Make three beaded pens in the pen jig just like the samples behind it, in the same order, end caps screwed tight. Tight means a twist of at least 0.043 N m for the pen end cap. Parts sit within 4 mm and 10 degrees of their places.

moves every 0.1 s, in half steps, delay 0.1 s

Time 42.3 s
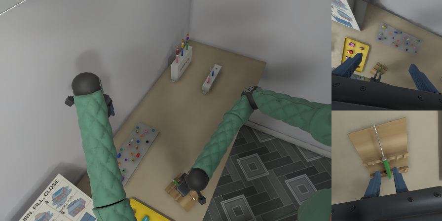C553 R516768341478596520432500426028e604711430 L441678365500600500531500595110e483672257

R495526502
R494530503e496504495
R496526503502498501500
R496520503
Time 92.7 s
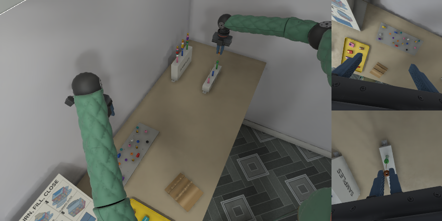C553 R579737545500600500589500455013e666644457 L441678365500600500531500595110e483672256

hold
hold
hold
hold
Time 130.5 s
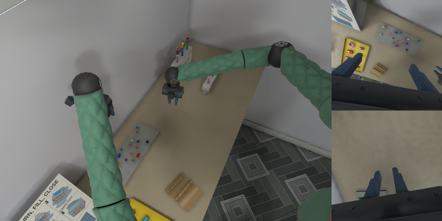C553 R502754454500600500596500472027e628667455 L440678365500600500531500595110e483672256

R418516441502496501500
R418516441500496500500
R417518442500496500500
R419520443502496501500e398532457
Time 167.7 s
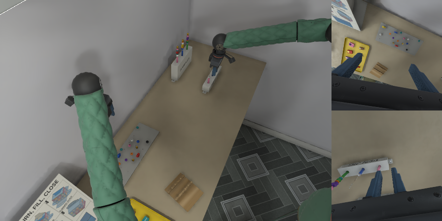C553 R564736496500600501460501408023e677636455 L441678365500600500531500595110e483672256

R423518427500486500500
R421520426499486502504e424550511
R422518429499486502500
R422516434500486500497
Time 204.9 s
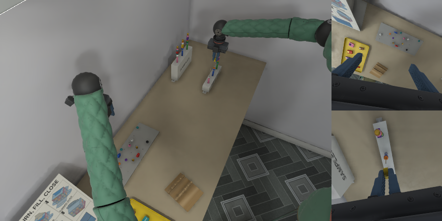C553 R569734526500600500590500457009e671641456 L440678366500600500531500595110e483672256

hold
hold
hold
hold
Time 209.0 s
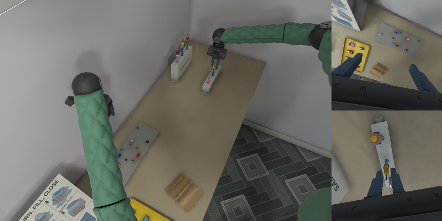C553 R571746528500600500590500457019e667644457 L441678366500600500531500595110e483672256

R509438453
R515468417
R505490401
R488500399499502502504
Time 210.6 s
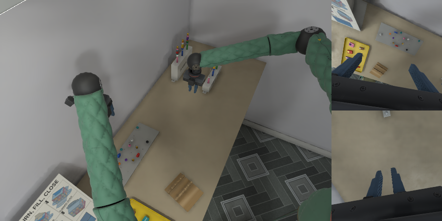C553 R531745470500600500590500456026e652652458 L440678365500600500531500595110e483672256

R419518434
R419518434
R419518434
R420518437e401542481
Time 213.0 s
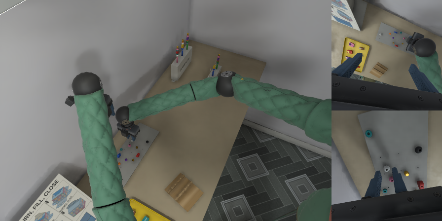C553 R447771407500600501590500456026e570685427 L441678366500600500531500595110e483672256

hold
hold
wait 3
R503496499
hold
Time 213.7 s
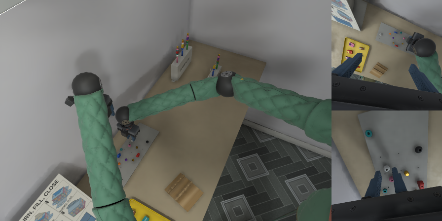C553 R447771407500600501590501456026e570685427 L441678366500600500531500595110e483672256

R501496498
hold
hold
R502508496
R504518497
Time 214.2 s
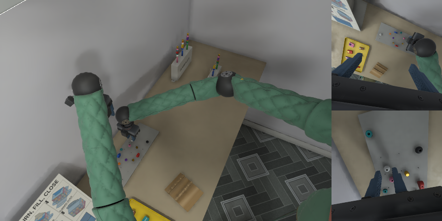C553 R447771407500600500590500456026e570685427 L440678365500600500531500595110e483672256

R503522499
R502520501
R503512499
R502504496
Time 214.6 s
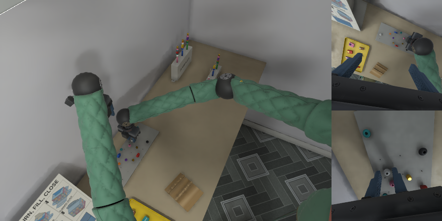C553 R447777407500600500590500456026e569687426 L440678365500600500531500595110e483672256

hold
R502496496500500500486
hold
hold
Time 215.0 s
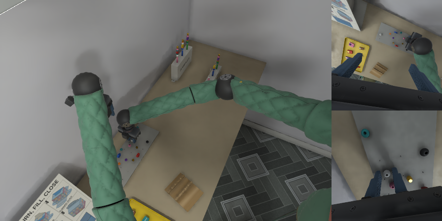C553 R447778407500600500590500456026e569687425 L441678365500600500531500595110e483672256

hold
R501486498
R502464496
R504450497
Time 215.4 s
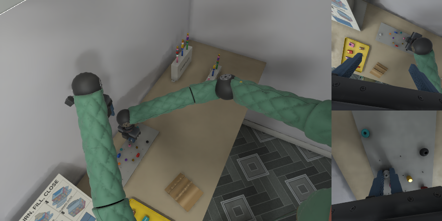C553 R447777407500600500590500456015e569687426 L440678366500600500531500595110e483672256

R504452497
R502464496
hold
R501494498
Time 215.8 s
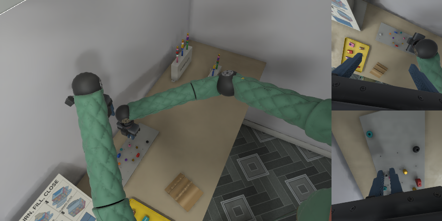C553 R448768407500600500590501456015e571684428 L441678365500600500531500595110e483672256

hold
hold
R521490511e501494503
R542484527e522492518
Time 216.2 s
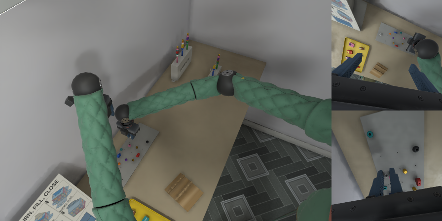C553 R448768407500600500590500456015e570684428 L440678366500600500531500595110e483672256

R561478546e543494530
R574478553e555492534
R580474558
R583474558
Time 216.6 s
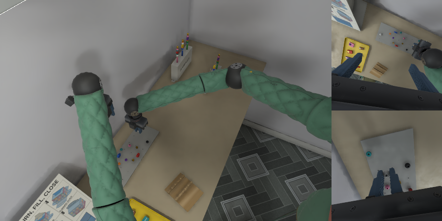C553 R460764416499600501590501456015e583680437 L441678366500600500531500595110e483672256

R583474558
R581474557
R583474560
R582476559e563474527
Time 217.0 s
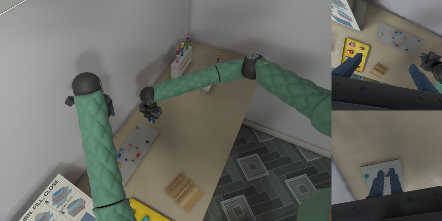C553 R478759430499600501590501456015e601675447 L440678365500600500531500595110e483672256

R582474559
R583472560
R584474559
R583476558
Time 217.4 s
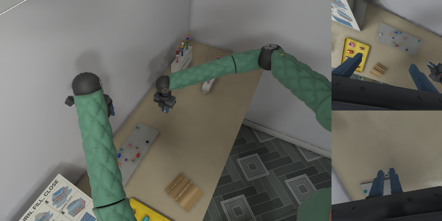C553 R496754444499600501590501456015e619668454 L441678366500600500531500595110e483672256

R583474558
R581474557
R582474559
R582476559
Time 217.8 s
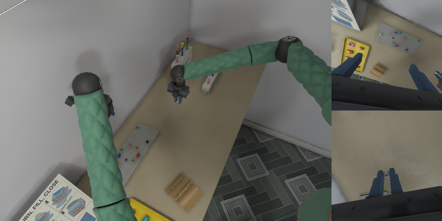C553 R514750457500600501590501456015e637660457 L441678366500600500531500595110e483672256

R583476558
R583474558500502500500
R580474558
R582474559
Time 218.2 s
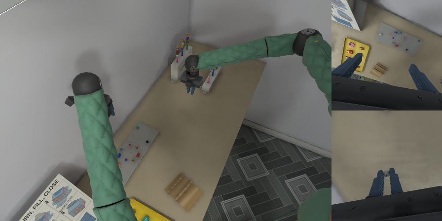C553 R532745470499600500590501455015e654652458 L441678366500600500531500595110e483672256

R581472561
R583474562
R581476561
R582474564
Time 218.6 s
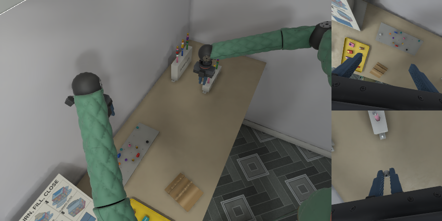C553 R549740484499600500589501455015e668643457 L441678365500600500531500595110e483672256

R578474566
R572476573
R560480584
R542486591
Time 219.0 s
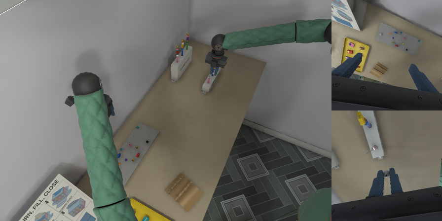C553 R566736499499600500589500455015e678636455 L441678365500600500531500595110e483672256

R522492595
R507498594
R497502573
R493500546
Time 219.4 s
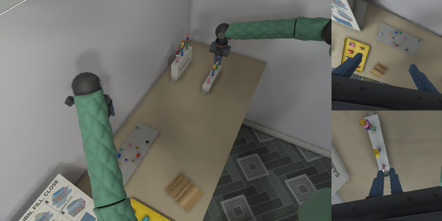C553 R572734521500600499589500455015e675638456 L440678365500600500531500595110e483672256

R497496523
hold
R501494498
hold
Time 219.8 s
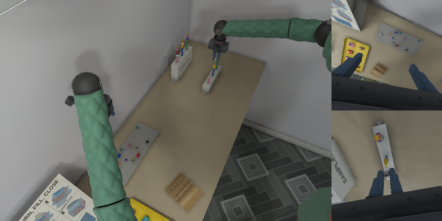C553 R571735528500600500589500455015e671641456 L440678366500600500531500595110e483672256

hold
hold
hold
R504506505
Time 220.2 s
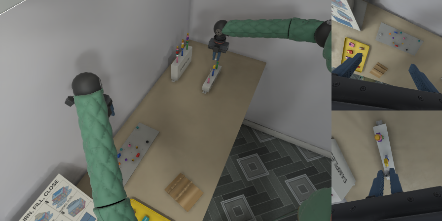C553 R571735528500600500589500455015e671641457 L441678366500600500531500595110e483672256

R508514511e468520505
R507512508e468516505
Re473514504
hold
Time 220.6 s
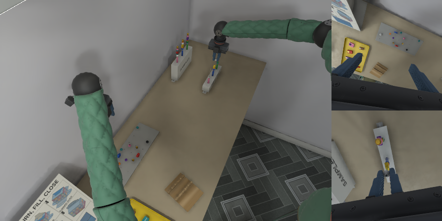C553 R571738530500600500589500455015e669642457 L441678366500600500531500595110e483672256

hold
hold
hold
R500498496
R498502495
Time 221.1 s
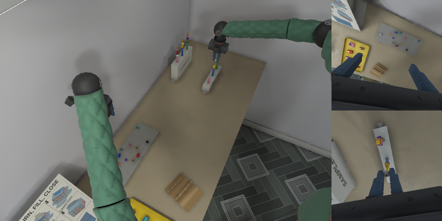C553 R571738530500600500589500455015e669642457 L441678365500600500531500595110e483672256

R499504493
R499506493
R499504493
R500504496
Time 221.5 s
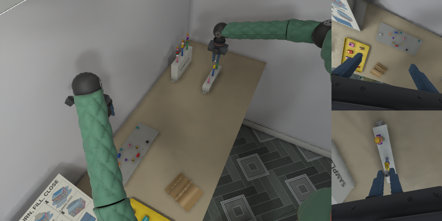C553 R571740529500600500589500455015e669642457 L441678366500600500531500595110e483672256

R504512497
R504518497
R504520497
R501516498
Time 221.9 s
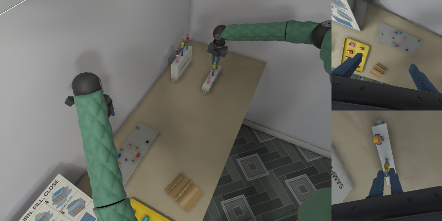C553 R571744529500600500589500455015e668643457 L441678365500600500531500595110e483672256

R501508498
hold
hold
hold
hold
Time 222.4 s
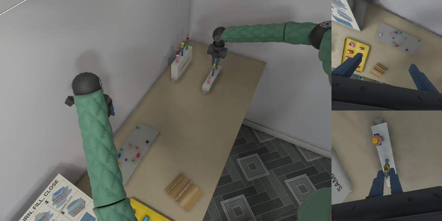C553 R571746529500600500589500455015e667644457 L441678365500600500531500595110e483672256

R504496497500500500515
R502496496500500500510
hold
hold
R501492498
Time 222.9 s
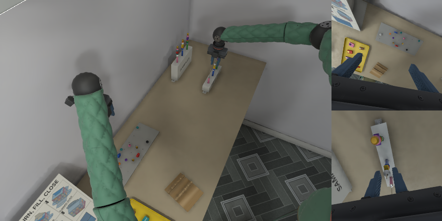C553 R571746529500600500589500455025e667644457 L441678366500600500531500595110e483672256

R501478498
R503460495
R509444480
R511436458500498500500
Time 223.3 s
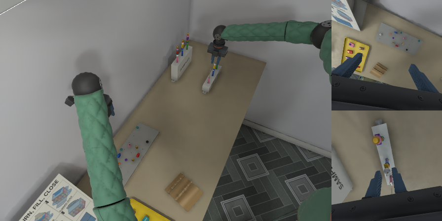C553 R571742529500600500589500455025e669643457 L440678366500600500531500595110e483672256

R510458430500496500500
R503486404500494500500
R487502398500492500500
R469506397500492500500
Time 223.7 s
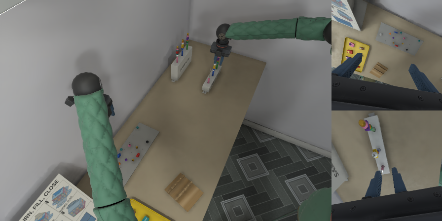C553 R573734515500600501591501458025e678636455 L441678365500600500531500595110e483672256

R451512406498492499500
R439514411497492501500
R432514416499494502500
R431512418500494500500
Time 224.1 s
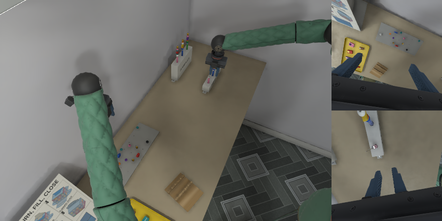C553 R563737494500600500593500463025e676637455 L440678365500600500531500595110e483672256

R431514420
R429514424500496500500
R428514423499494502500
R428514427500494500500e426544506
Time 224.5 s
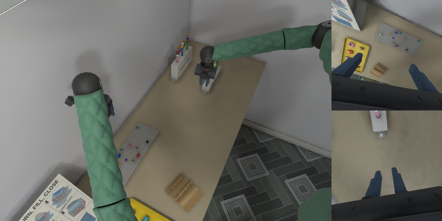C553 R547741477500600500594500467025e666645457 L441678366500600500531500595110e483672256

R428514427500494500500e416544505
R426512427500494500500
R427514425500494500500
R426514427499494502500
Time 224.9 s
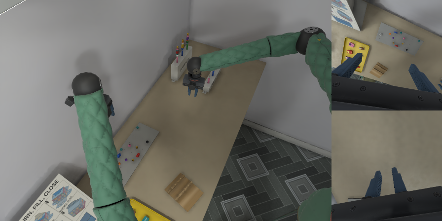C553 R530745462500600500596500471025e652652458 L440678366500600500531500595110e483672256

R424516426499494502500
R424516426502494501500
R425514424502494501500e404544485
R425514424500494500500e403540482
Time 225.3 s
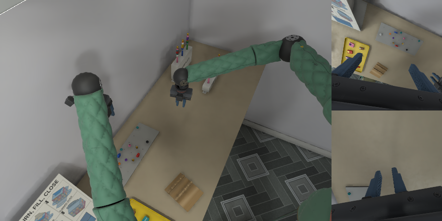C553 R513749446499600500597501476025e636661457 L440678365500600500531500595110e483672256

R424514426500494500500
R423516427500494500500
R425514428500494500500
R426514427502494501500
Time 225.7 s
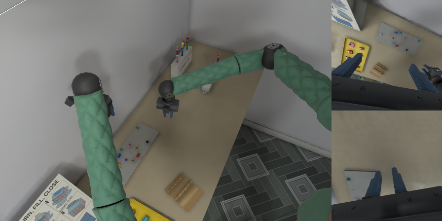C553 R496753430500600500598500480025e618669453 L440678365500600500531500595110e483672256

R426514427502494501500
R424516426499494502500e404534458
R426514427499494502500e404528455
R423512423502494501500
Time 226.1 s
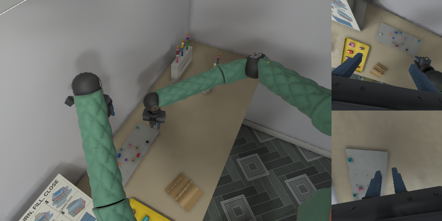C553 R479758414500600500599500484025e600676446 L440678365500600500531500595110e483672256

R424514426502494501500
R425516428500494500500
R426516427500494500500
R428514427502494501500
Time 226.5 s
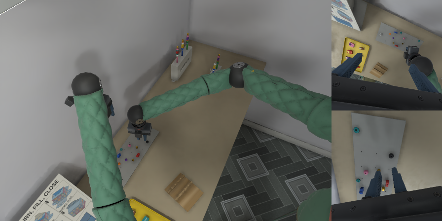C553 R462762398500600500599500489025e581681436 L440678365500600500531500595110e483672256

R427514425501494503500e407518428
R428514427501494503500
R429516428500494500500
R437520435500494500500
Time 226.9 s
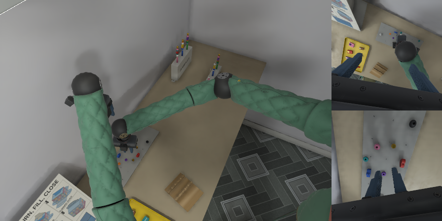C553 R445766383500600500600500494025e564685423 L440678365500600500531500595110e483672256

R456522454
R478522477
R494512490
R500500496
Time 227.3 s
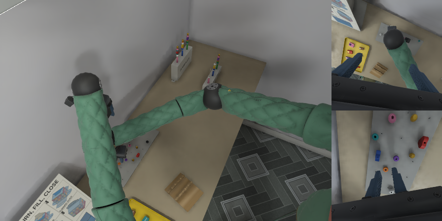C553 R435771373500600500600500496025e553688411 L440678365500600500531500595110e483672257

hold
hold
hold
hold
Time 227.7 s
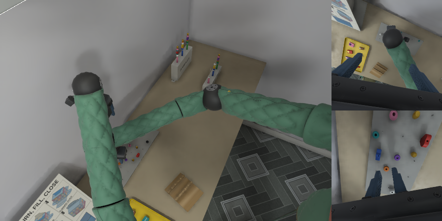C553 R435772372500600500600500496025e553688411 L441678366500600500531500595110e483672256

R501498498
R501498498
hold
hold
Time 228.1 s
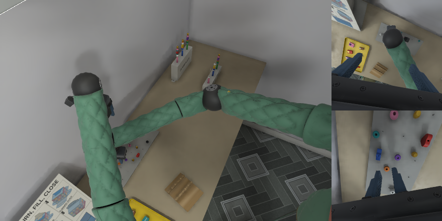C553 R434772372500600500600500496025e553688411 L440678365500600500531500595110e483672256

hold
R500508496
R500518496
R502522496
R501520498
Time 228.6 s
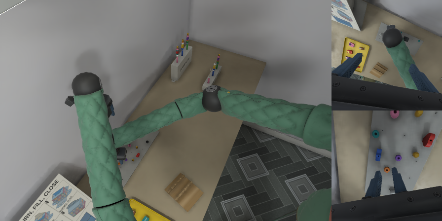C553 R434775372500600500600500496025e553690410 L441678365500600500531500595110e483672256

R502512496
R502502496
hold
R501496498500498500486
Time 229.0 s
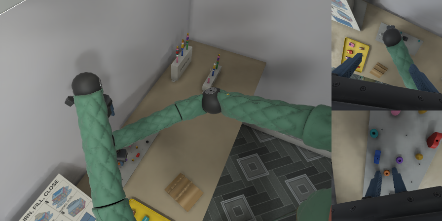C553 R434778372500600500600500496025e553691409 L440678366500600500531500595110e483672257

hold
hold
hold
R502492496
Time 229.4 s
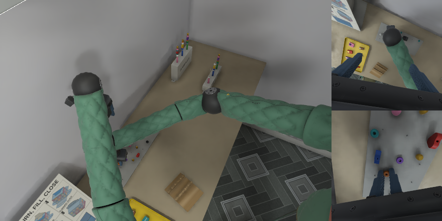C553 R434778372500600500600500497013e553691409 L440678365500600500531500595110e483672256

R502474496
R501456498e487484495
R501452498
R504456497
